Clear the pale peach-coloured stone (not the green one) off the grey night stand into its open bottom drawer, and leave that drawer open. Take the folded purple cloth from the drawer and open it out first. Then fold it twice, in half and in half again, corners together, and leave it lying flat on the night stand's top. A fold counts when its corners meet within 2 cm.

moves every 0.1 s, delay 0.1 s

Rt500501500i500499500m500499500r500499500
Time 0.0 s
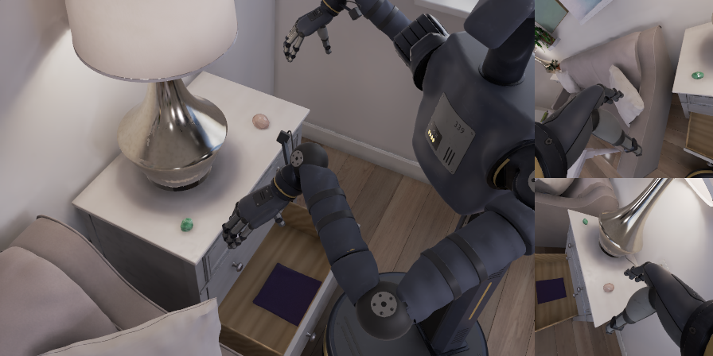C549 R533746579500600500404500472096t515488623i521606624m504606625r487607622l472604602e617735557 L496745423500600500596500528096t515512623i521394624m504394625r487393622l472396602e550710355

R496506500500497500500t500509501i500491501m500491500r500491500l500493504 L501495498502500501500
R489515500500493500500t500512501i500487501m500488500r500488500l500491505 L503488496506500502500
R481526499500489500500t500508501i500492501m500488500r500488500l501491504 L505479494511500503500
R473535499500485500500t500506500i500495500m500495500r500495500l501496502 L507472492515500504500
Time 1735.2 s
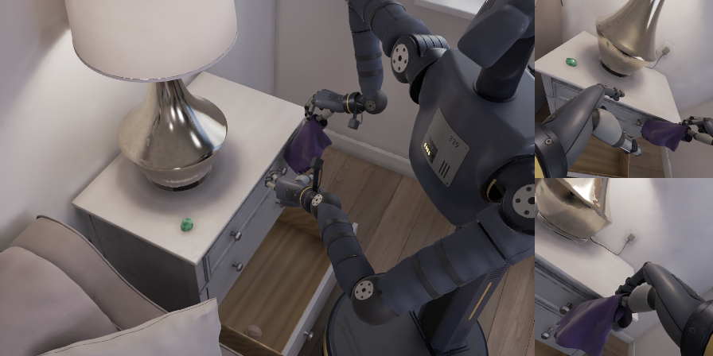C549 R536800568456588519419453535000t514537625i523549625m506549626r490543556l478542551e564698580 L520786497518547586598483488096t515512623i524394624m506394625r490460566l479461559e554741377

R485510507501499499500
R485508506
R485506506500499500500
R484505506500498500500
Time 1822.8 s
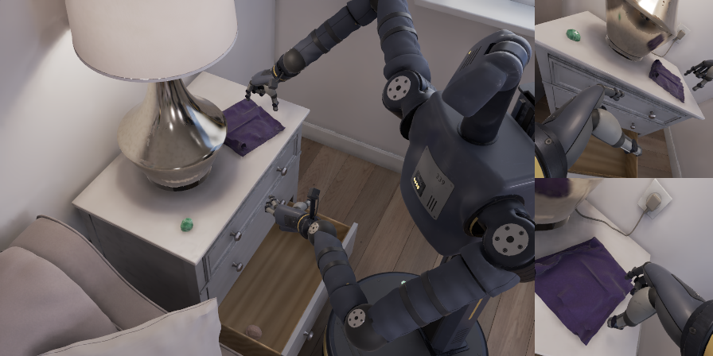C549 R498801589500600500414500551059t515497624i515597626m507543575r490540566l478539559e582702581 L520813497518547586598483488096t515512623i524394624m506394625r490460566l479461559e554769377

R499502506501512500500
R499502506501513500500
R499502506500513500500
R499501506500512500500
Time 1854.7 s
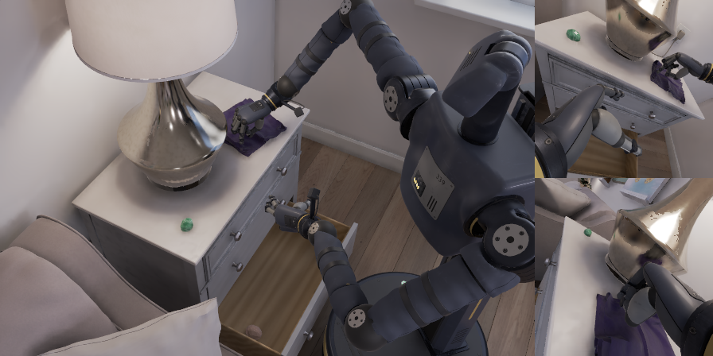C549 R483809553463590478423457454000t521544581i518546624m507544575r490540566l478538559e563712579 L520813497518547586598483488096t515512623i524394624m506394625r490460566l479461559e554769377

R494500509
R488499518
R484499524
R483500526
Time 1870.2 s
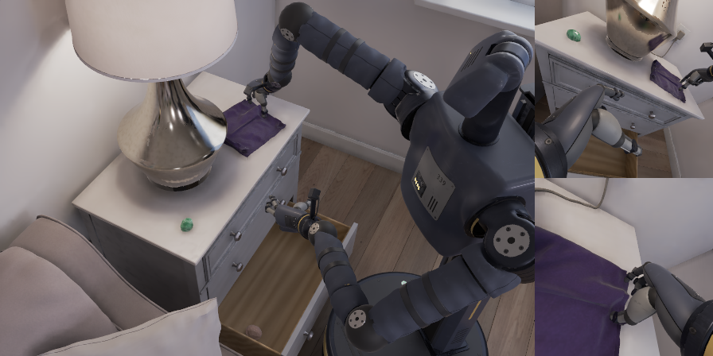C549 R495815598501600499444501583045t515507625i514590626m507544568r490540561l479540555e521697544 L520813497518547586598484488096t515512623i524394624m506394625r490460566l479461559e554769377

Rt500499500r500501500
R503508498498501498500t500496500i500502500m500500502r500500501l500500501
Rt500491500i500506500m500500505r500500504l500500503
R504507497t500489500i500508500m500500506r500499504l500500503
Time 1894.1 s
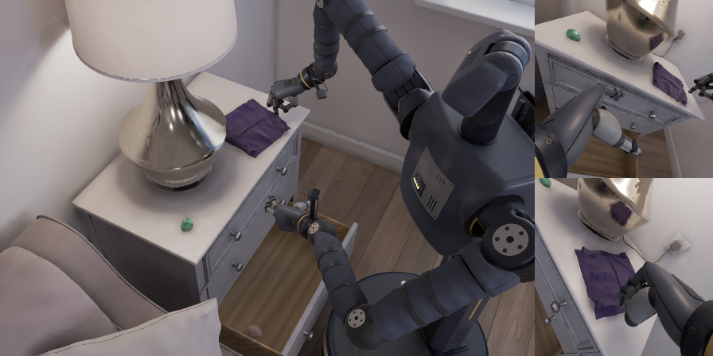C549 R512806579478598499403478493000t521544581i517548625m506544574r490540566l478538560e544689563 L520813497518547586598483488096t515512623i524394624m506394625r490460566l479461559e554769377

R509514493500498502500
R504513497
R502511500
R502510500
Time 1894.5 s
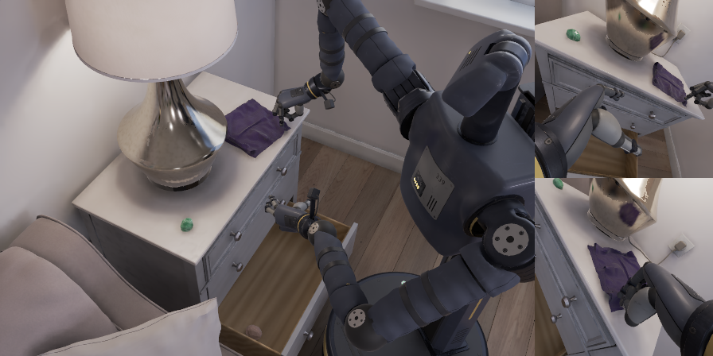C549 R516812576476597498403476491000t521544581i517548624m506544574r490540566l478538560e546695567 L520813497518547586598483488096t515512623i524394624m506394625r490460566l479461559e554769377

R502509500
R501505500
hold
hold
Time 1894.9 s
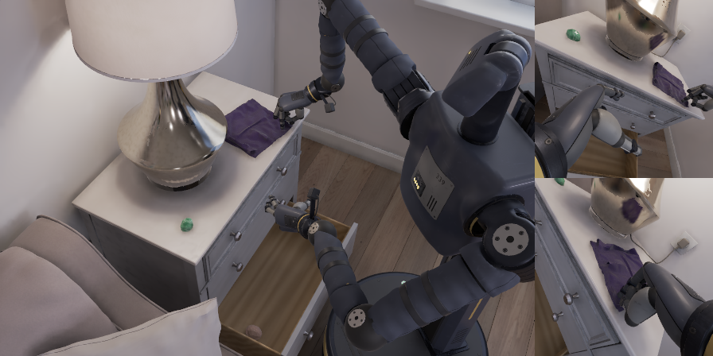C549 R516815577476597498403476491000t521544581i518548624m506544574r490540566l478538560e547698569 L520813497518547586598483488096t515512623i524394624m506394625r490460566l479461559e554769377

R500501500
R500502500
R500502500
R500503500i499501500
hold
R501504500
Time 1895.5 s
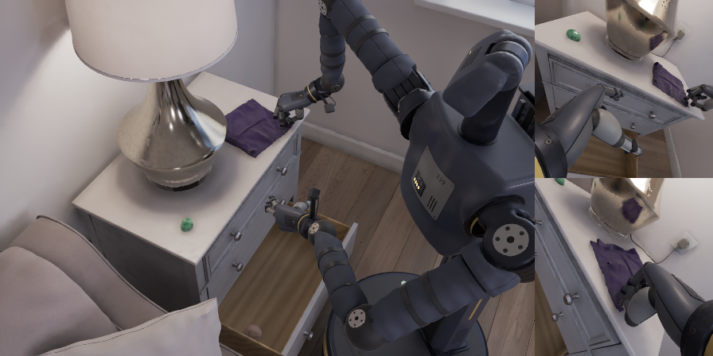C549 R516815576475597498404475491000t521544581i517547624m506544574r490540566l478538560e547698569 L520813497518547586598483488096t515512623i524394624m506394625r490460566l479461559e554769377

Ri499500500
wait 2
Ri499501500
Ri499502500
Ri499501500
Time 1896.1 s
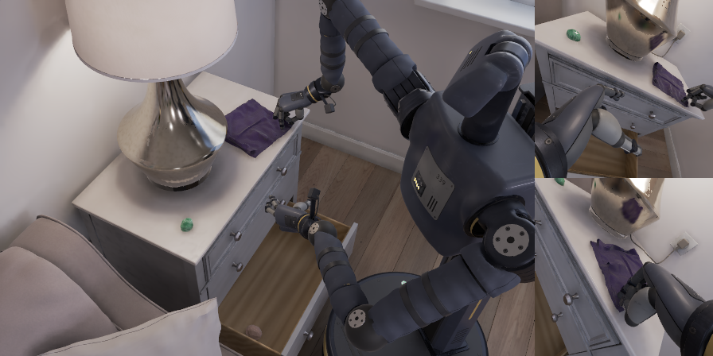C549 R516815576475597498404475491000t521544581i517547624m506544574r490540566l478538560e547698570 L520813497518547586598483488096t515512623i524394624m506394625r490460566l479461559e554769377

Ri499501500
R501501500499500499500
R501493500i500499500
R500484500500499499500i500497499
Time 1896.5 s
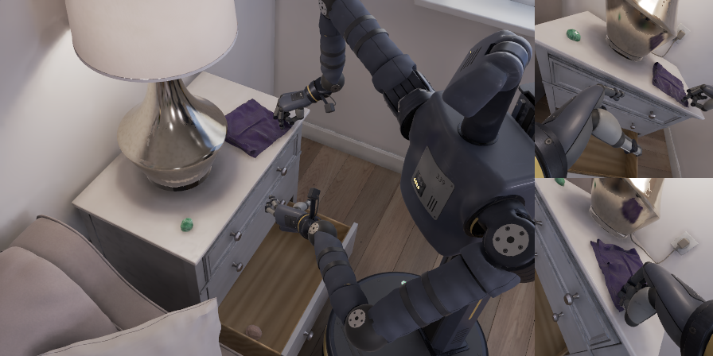C549 R516815576476597498403476491000t521544581i517549624m506544574r490540566l478538560e547698569 L520813497518547586598483488096t515512623i524394624m506394625r490460566l479461559e554769377

R500479500i500498500
R500482499i500500501
R500491500499500500500i500501501
hold
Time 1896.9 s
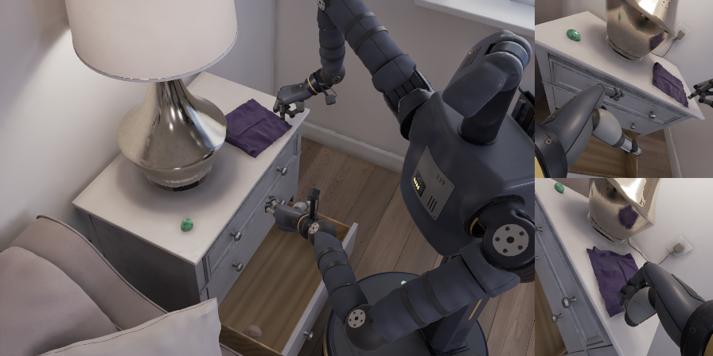C549 R516807576476597498403476490000t521544581i517547624m506544574r490540566l478538560e545692566 L520813497518547586598483488096t515512623i524394624m506394625r490460566l479461559e554769377

hold
hold
R493500506
R487502512
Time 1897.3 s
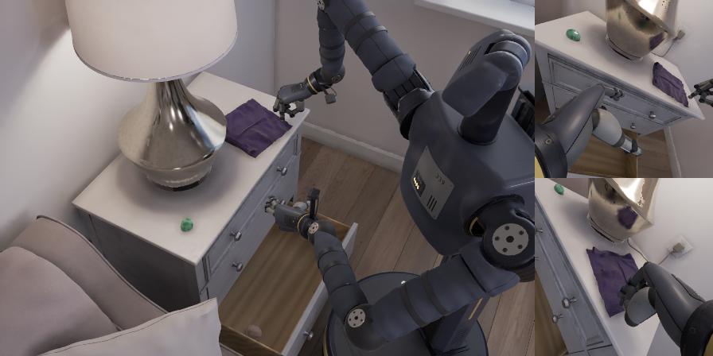C549 R516807577477597497403476490000t521544581i517547624m506544574r490540566l478538560e545691565 L520813497518547586598483488096t515512623i524394624m506394625r490460566l479461559e554769377

R488507513
R493511510
R497511505501500501500
R500511501e502511505
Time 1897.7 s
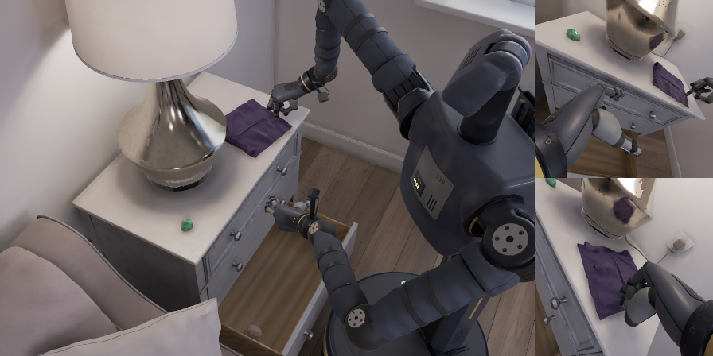C549 R511811582476597497403476490000t521544581i517548624m506544574r490540566l478538560e546695567 L520813497518547586598483488096t515512623i524394624m506394625r490460566l479461559e554769377

R501510499e500509503
R501508500500500500500
R501504500
hold
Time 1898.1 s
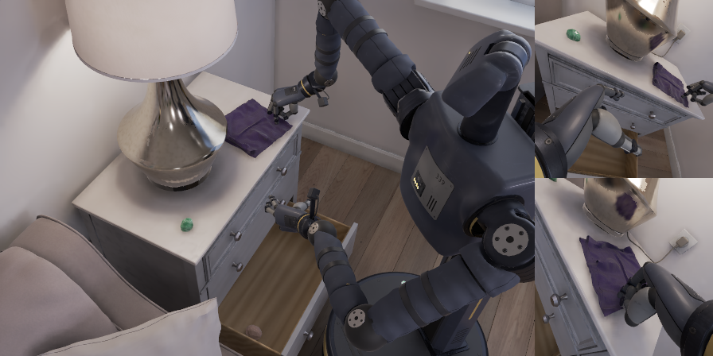C549 R512815582476597497403476490000t521544581i517548624m506544574r490540566l478538560e547699569 L520813497518547586598483488096t515512623i524394624m506394625r490460566l479461559e554769377

hold
R500500500
hold
R500502500
R500503500
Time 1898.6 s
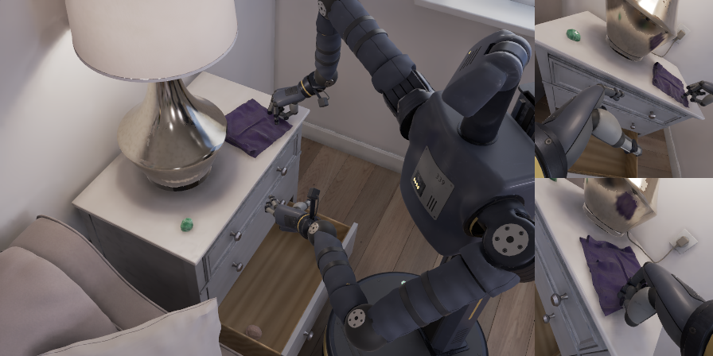C549 R512815582476597497404476490000t521544581i517548624m506544574r490540566l478538560e547699570 L520813497518547586598483488096t515512623i524394624m506394625r490460566l479461559e554769377

R501504500
hold
Ri499501500
hold
hold
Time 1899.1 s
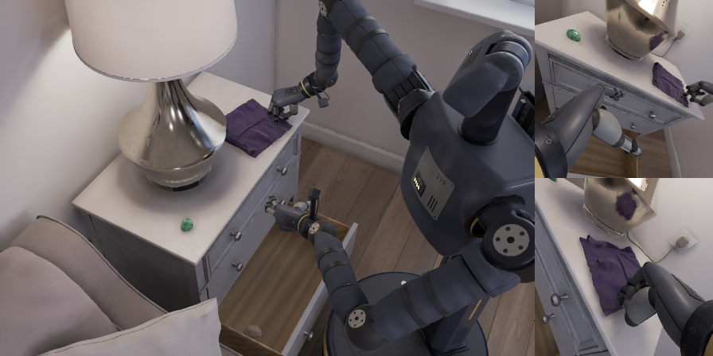C549 R512815582475597497404475490000t521544581i517547624m506544574r490540566l478538560e547699570 L520813497518547586598484488096t515512623i524394624m506394625r490460566l479461559e554769377

R501504500
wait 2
R501495500
R500485500
R499480500
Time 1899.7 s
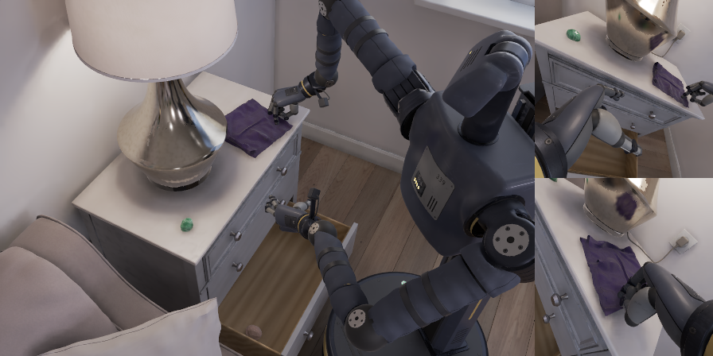C549 R512814582476597497403476490000t521544581i517548624m506544574r490540566l478538560e547698569 L520813497518547586598483488096t515512623i524394624m506394625r490460566l479461559e554769377

R500481500
R501489499
R500497500500500499500
hold
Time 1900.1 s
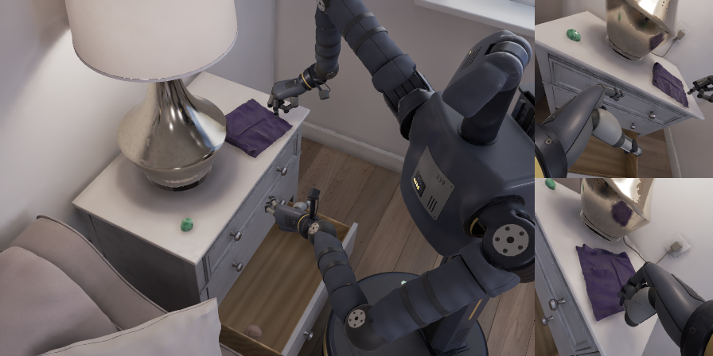C549 R512807582476597497404476490000t521544581i517548624m506544574r490540566l478538560e545692566 L520813497518547586598483488096t515512623i524394624m506394625r490460566l479461559e554769377

hold
R497493504500499501500
R494486509500498501500
R491482513500497500500
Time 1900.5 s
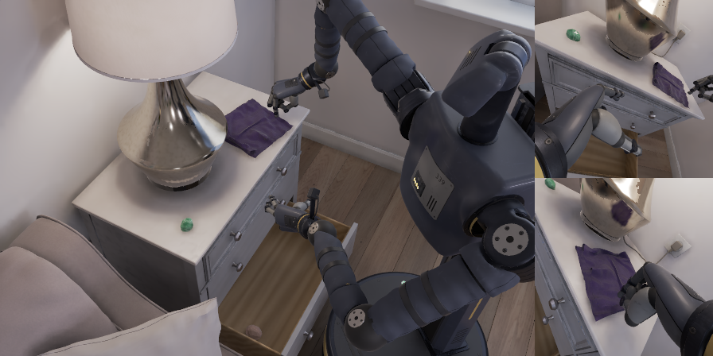C549 R511806583476597497403476489000t521544581i517548624m506544574r490540566l478538560e545692565 L520813497518547586598483488096t515512623i524394624m506394625r490460566l479461559e554769377

R489480515500497500500e494492492
R491483513500498501500e494494493
R494488509500498500500
R498494504500499500500
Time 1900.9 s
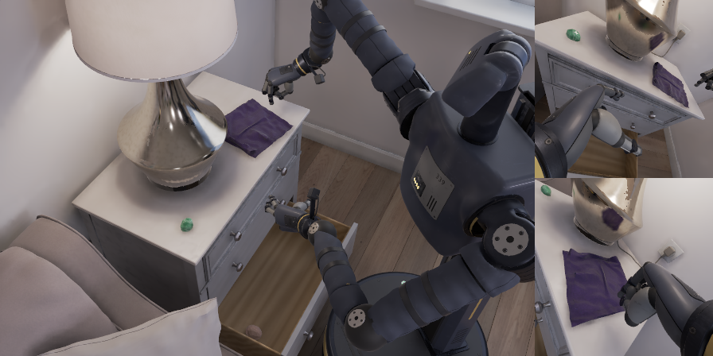C549 R507798589476597496404476485000t521544581i517548624m506544574r490540566l478538560e543688562 L520813497518547586598483488096t515512623i524394624m506394625r490460566l479461559e554769377

hold
hold
R510496500500501502500
R521491499500502503500
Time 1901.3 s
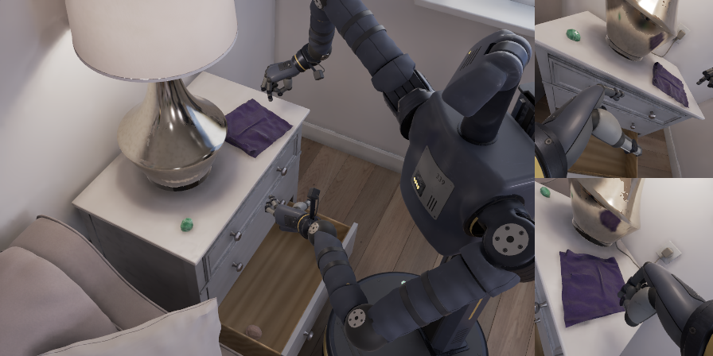C549 R506797590476597496404476485000t521544581i517548624m506544574r490540566l478538560e542688562 L520813497518547586598483488096t515512623i524394624m506394625r490460566l479461559e554769377

R530487499499503504500
R536485498499503505500
R538485498499503506500e506497502
R538486499499503506500
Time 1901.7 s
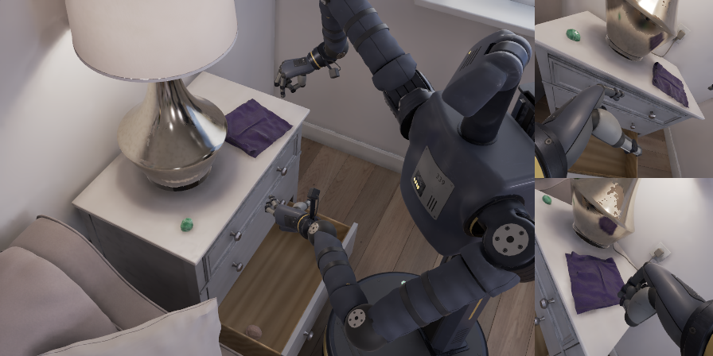C549 R519791589470595497405470489000t521544581i517548624m506544574r490540566l478538560e546685563 L520813497518547586598483488096t515512623i524394624m506394625r490460566l479461559e554769377

R538486499499503505500
R536486498499503505500
R528489498499502504500
R519493499500502503500
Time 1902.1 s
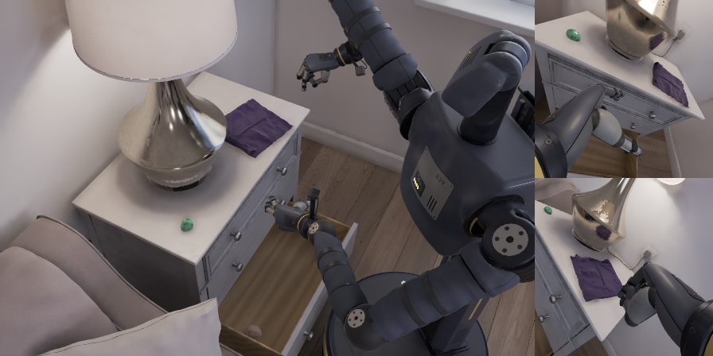C549 R535785589462592498408461494000t521544581i517548624m506544574r490540566l478538560e549684564 L520813497518547586598483488096t515512623i524394624m506394625r490460566l479461559e554769377

R510497500500501501500
hold
hold
hold
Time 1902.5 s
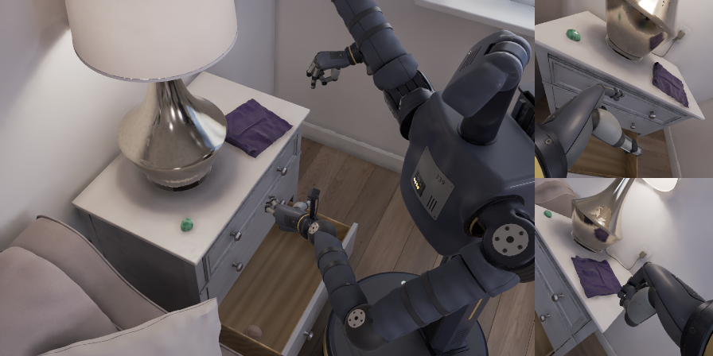C549 R540783588459591498409459495000t521544581i517548624m506544574r490540566l478538560e550685565 L520813497518547586598483488096t515512623i524394624m506394625r490460566l479461559e554769377

hold
hold
hold
hold
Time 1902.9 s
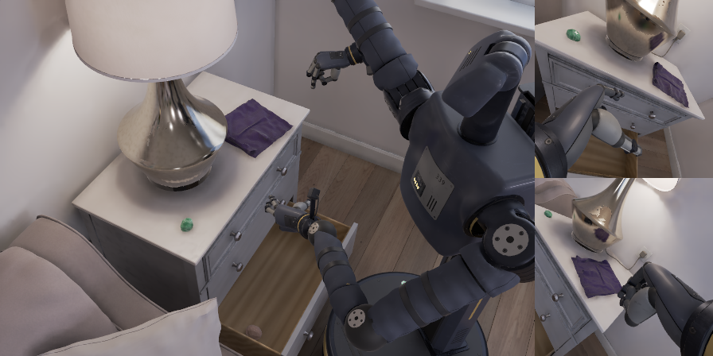C549 R540783588459591498409459495000t521544581i517548624m506544574r490540566l478538560e550685565 L520813497518547586598483488096t515512623i524394624m506394625r490460566l479461559e554769377

hold
hold
hold
hold
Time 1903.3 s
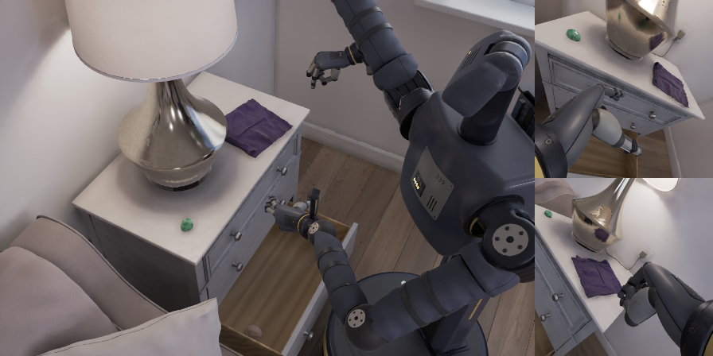C549 R540783588459591498409459495000t521544581i517548624m506544574r490540566l478538560e550685565 L520813497518547586598483488096t515512623i524394624m506394625r490460566l479461559e554769377

done
